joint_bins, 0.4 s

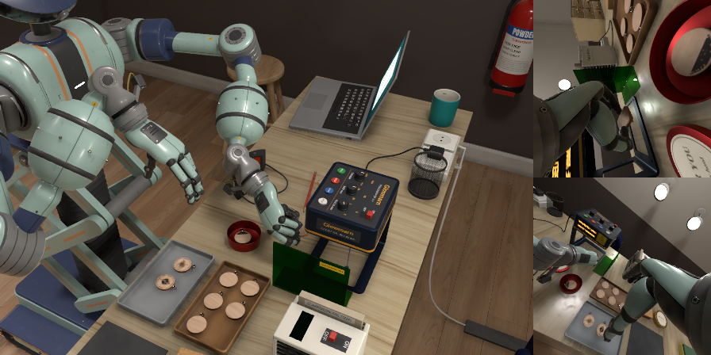R joints 77 37 -44 123 60 -117 63, 491 -160 246, 0 0 -100, 100 0 0, 96, tips 15 -12 123, 21 106 124, 4 106 125, -13 107 122. L joints 98 14 -119 88 24 -47 34, 700 1 56, 73 36 -59, -44 90 1, 16, tips 16 -22 107, 18 -62 108, 7 -45 65, -10 -43 58. Torso joints 252. Camera 980 -737 862, -34 69 -63, 89 45 0

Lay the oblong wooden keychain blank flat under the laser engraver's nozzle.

128 128 128 128 128 128 128 255 128 128 128 128 128 128 128 128 128 128 128 128 124 126 129 117 127 135 126 36 128 130 128 128 127 128 128 129 129 128 128 128 128
